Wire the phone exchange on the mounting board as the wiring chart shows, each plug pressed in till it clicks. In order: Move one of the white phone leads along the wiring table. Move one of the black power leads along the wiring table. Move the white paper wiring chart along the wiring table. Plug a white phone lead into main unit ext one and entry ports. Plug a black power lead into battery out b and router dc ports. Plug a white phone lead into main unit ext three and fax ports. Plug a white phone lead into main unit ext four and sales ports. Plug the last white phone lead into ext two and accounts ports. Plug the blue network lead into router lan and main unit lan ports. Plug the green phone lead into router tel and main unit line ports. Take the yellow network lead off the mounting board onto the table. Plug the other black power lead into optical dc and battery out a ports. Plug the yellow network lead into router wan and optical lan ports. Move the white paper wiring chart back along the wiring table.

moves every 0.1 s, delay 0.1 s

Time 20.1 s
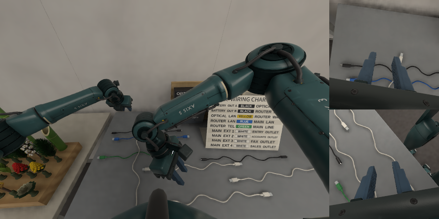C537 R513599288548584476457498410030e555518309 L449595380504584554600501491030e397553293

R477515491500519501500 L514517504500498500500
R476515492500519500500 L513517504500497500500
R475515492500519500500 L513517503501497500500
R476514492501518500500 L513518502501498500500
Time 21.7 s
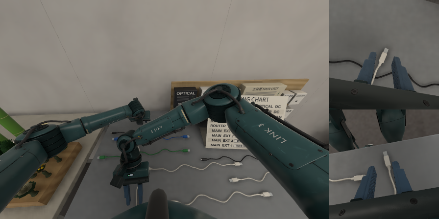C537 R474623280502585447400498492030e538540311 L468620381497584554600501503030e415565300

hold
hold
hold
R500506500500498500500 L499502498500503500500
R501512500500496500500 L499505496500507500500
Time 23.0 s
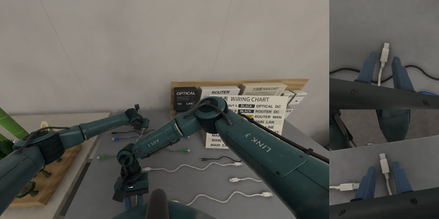C537 R474636275506584447401499487030e534549309 L468632381509584553598501481030e413569297

Re503506500 L500506504
R500501499 L500502501
R501501500500499500500
hold
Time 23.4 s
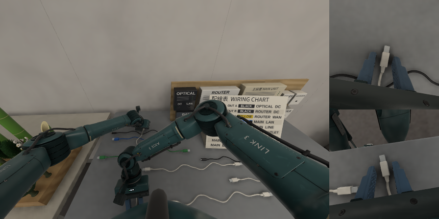C537 R474638274505585447401498487030e534551309 L468635383509584553598501481030e416570298

hold
R500501499500500500470 L500500501500500500470
hold
hold
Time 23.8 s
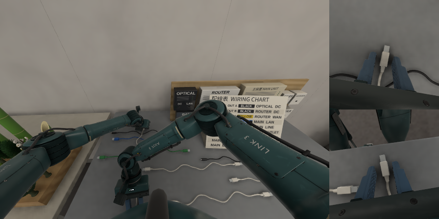C537 R474638274506585447401498486030e534551309 L468635383509584554598501481028e416570298

hold
hold
hold
R501499500 L500498500
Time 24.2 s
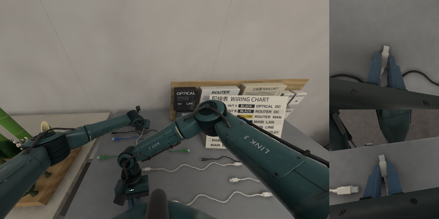C537 R474638274506585447401498486011e534551309 L468635383509584554598501481012e416570298

R501491500 L499488500
R502481500500499500500 L497476500500498500500
R506471501500497500500 L491464499500494500500
R511465501500495500500 L484458497500490500500
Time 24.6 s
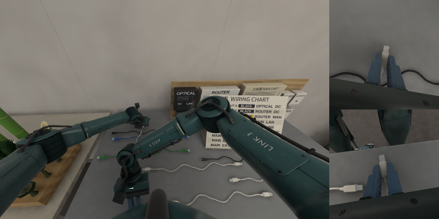C537 R475632274506585447401498485011e535548310 L468628383508584554599502483012e414568298

R520464502500491499500 L479462493500486500500
R527468502500487499500 L478473488500483500500
R533478501500485500500 L480485485500482500500
R538489500499485500500 L482495481500482500500
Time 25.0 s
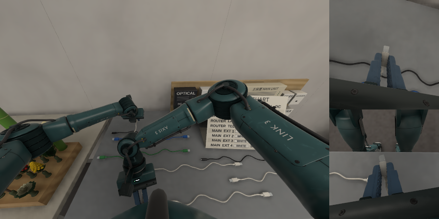C537 R484618275514585449405498470011e542537311 L458613379496584555600501505012e407561297

R540496500499485500500 L484500478500482500500
R540498500500484499500 L485501476499482500500
R538499501500484499500 L486501474499482500500
R538500503500485500500 L487501472500482500500
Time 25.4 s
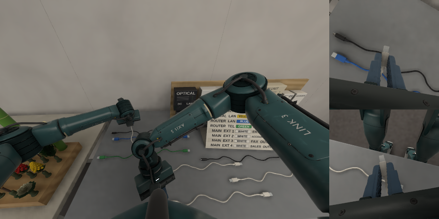C537 R501616274526585454414498449011e551533312 L451613370482584551595501532012e402561294

R538501505500485500500 L488501471500482500500
R537501506500484499500 L489500470499482500500e495507494
R536500507500484499500 L490499469499482500500
R535500509500485500500 L491500468500482500500
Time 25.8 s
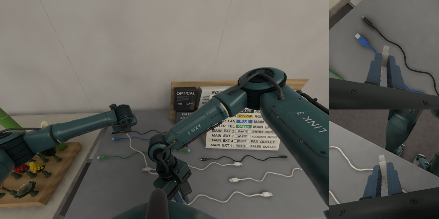C537 R518616276536585461428498430011e560530312 L446613357469584545583501556012e399563291

R534500511500485500500e519490497 L493499466500482501500
R531500512500485500500e515490496 L494499464499482501500e496495499
R528499513500485499500 L495500463499483500500e495488501
R527500513500484499500 L497500462499482500500e496487502
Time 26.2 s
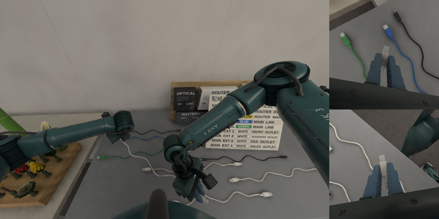C537 R532616281544585470446498416011e568526311 L442612342458584535565501576012e397564290

R525500514500484500500 L499501462499482500500e499489503
R524500515500485500500 L500502462500482500500e501489504
R522499516500485500500 L502501461500482500500e502489505
R521499516500485500500 L505500461499482500500e505489507
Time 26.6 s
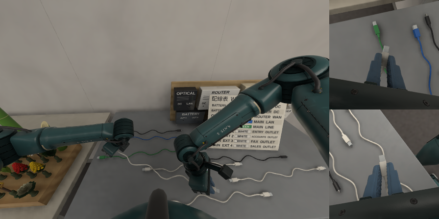C537 R543616287550585481468498405011e575523309 L441613325450584523542500591012e396559291

R519500517500485500500e517501495 L507502460499482500500e507490508
R517502518500485500500e520509496 L508503460499482500500e508491509
R513507518500486500500e518516498 L507507462499483499500e508492508
R508512518501487500500e513519499 L506511467500484499500e507494506
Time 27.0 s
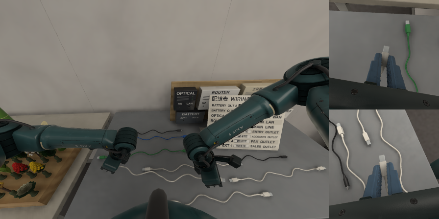C537 R551616294553585492490497401011e583523306 L443614308446584508516501599012e398555294

R504515516501490500500e509521500 L503515475500487500500e507496505
R502516514500493500500e507522501 L501517482499490500500e507497505
R501518508500496500500e501519502 L501519491e507497505
R500521502e497517503 L500521497500498499500e507496505
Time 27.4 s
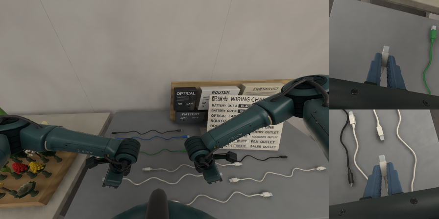C537 R552623301553585500503497400011e587532306 L444621298445584498499501600012e401553296

R499522500e498522502 L500522500e508498505
R499522500e501526500 L501522501e508503504
R500520500e501521500 L501520501e505509501
R501516500 L500517500
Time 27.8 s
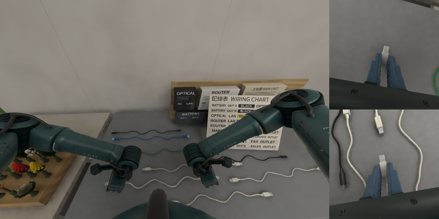C537 R552633301553585500504498400011e587542307 L444630298446584498498501600012e405552298

R501512500 L499512500500500500500
R500508501 L500508500
R500504500 L500504500
hold
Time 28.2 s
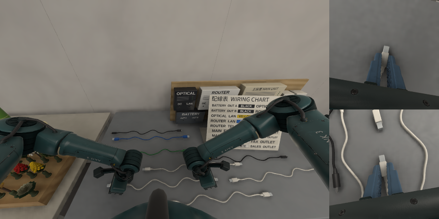C537 R553638301553585500504498400011e586546307 L444635298446584498498501600012e406556298

hold
R500500500
R500500500500500500519 L500500500500500500519
hold
hold
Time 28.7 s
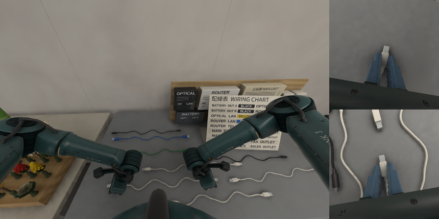C537 R553638301553585500504498400012e586546307 L444635298446584498498501600012e406556298

hold
R499499500 L501499500
R494491501 L506491501
R488482503 L510481504500500499500
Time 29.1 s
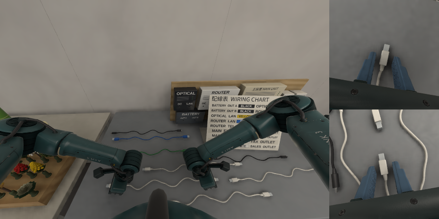C537 R552638301553585500504498400030e586546307 L444635298446584498498501600031e406556298

R483478511501500502500 L507477515501500497500
R480479522502499505500 L500478528503501495500
R481485534502499507500 L492484538504501493500
R483491542503499509500 L485491544504501491500
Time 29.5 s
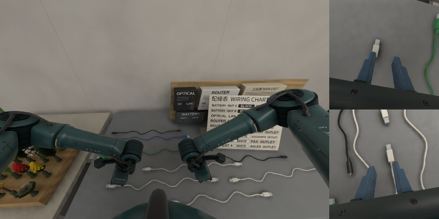C537 R546629306550587502505500400030e584541308 L446626304449586500499499600031e404550298

R483494546503499510500 L481496546504501491500
R483494546503499510500 L480496546504501491500
R483495546504499509500 L480496545504501491500
R483496547504499509500 L480495546505501491500
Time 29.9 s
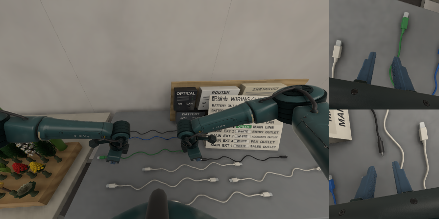C537 R538625325537593506506504400030e585539308 L439623324461592505499494600031e395546293

R483497546503499510500 L481495546505501491500
R483496546503499510500 L481496546504501491500
R483496547504499510500e490502505 L481496545504501491500e497497498
R483496547504499510500 L481495543505501491500
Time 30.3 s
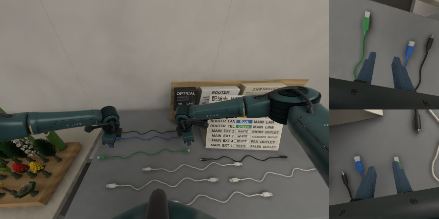C537 R531623346524596511506510401030e582540309 L431621344475596512499488599031e391545289

R484496543504499509500 L483495541505501492500
R485496538503499508500 L485497537504501492500
R488496531503499507500 L489497531503501494500
R492497523502499506500 L491498522503500496500
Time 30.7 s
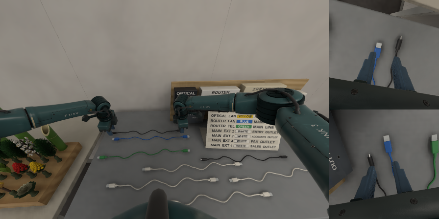C537 R524621365511598516505516401030e576542310 L423619362487598518499482598031e392545290

R496498512 L496499512502500497500
R499500504
hold
hold
